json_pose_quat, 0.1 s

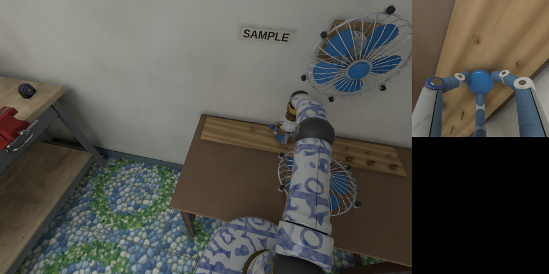R 691 -83 787, 0 -5 -100, 100 -4 0, 45, tips 0 -30 147, 26 15 147, -27 16 146. Base. Camera 14 168 1548, 61 14 -78, 23 -97 0
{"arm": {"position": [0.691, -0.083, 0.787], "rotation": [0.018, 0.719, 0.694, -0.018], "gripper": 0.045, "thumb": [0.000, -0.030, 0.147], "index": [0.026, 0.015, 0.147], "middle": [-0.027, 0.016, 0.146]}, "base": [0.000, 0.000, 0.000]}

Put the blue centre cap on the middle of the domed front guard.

{"arm": {"position": [0.683, -0.075, 0.801], "gripper": 0.030, "thumb": [0.000, -0.021, 0.144], "index": [0.015, 0.009, 0.143], "middle": [-0.016, 0.009, 0.143]}}
